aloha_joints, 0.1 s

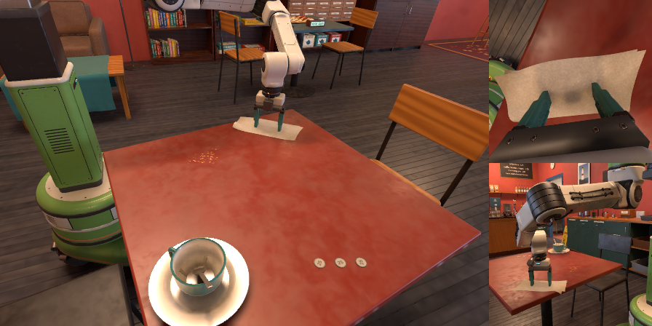R joints -10 88 118 107 -79 -64 27, 622 -250 754, 0 0 -100, 80 -61 0, 78. Torso joints 360. Camera 197 -1071 1249, 31 75 -59, 93 -36 3
[-0.177, 1.531, 2.061, 1.868, -1.374, -1.119, 0.475, 0.83, 0.360]

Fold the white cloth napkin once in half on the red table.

[-0.136, 1.514, 2.043, 1.819, -1.385, -1.130, 0.481, 0.83, 0.360]
